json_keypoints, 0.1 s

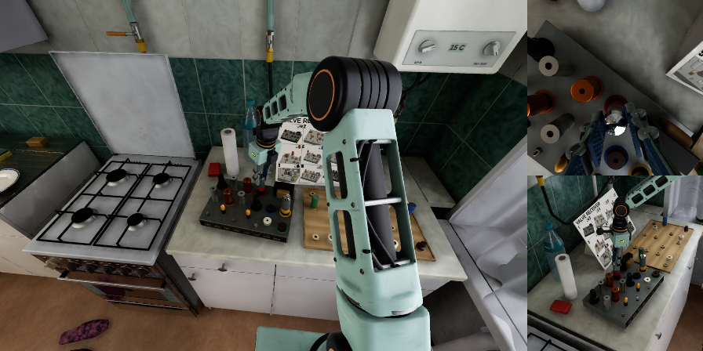R 590 211 134, 10 10 -99, 71 -71 0, 29. Base. Camera 2 143 713, 72 7 -69, 10 -100 0
{"arm": {"points": [578.8, 198.7, 252.7, 573.3, 228.3, 134.0, 607.6, 194.0, 133.8]}, "base": [0.0, 0.0, 0.000]}

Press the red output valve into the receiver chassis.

{"arm": {"points": [578.6, 200.1, 247.7, 583.3, 219.2, 128.9, 597.5, 205.1, 128.9]}, "base": [-0.2, -0.1, 0.000]}
